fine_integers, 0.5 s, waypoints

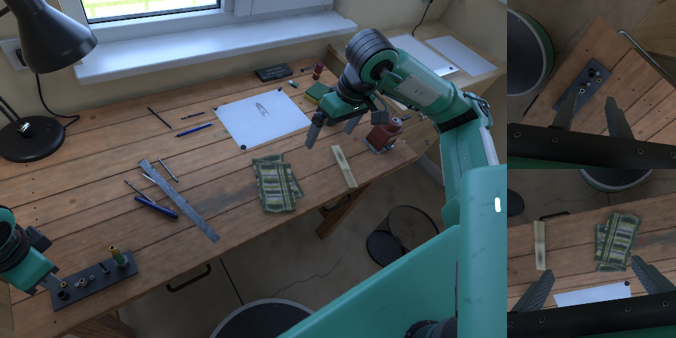R 441 -237 229, 0 0 -100, 0 100 0, 110. L 427 392 133, 0 0 -100, 87 50 0, 40. Base. Camera 158 205 699, 46 -39 -80, -48 -87 14
44065,-23748,22916,-1,-31397,12,11000,42686,39205,13294,15722,27191,4,4000,0,0,0

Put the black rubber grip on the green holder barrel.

44045,-23770,22923,-2,-31387,5,11000,42485,39340,11164,15723,27187,7,3672,19,-24,-7
